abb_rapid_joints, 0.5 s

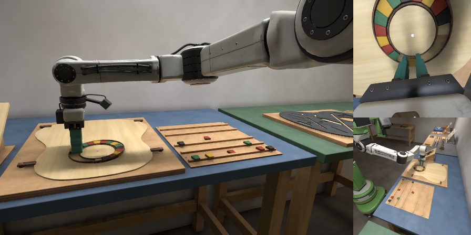R joints 6 78 -92 87 78 -87 -4, 842 311 24, 0 1 -100, -100 7 0, 21. Torso joints 425. Base. Camera 167 315 295, 87 -42 -27, -43 -90 4
MoveAbsJ [6.2,77.8,-92.4,87.4,77.8,-86.6,-4.0], vmax, fine, tool0;
g_MoveTo 21.4;
Set_torso [425.3];
Set_base [0.0,0.0,0.0];

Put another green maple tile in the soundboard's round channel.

MoveAbsJ [6.9,78.4,-91.8,88.8,78.3,-87.6,-3.6], vmax, fine, tool0;
g_MoveTo 26.3;
Set_base [0.0,-0.1,0.0];
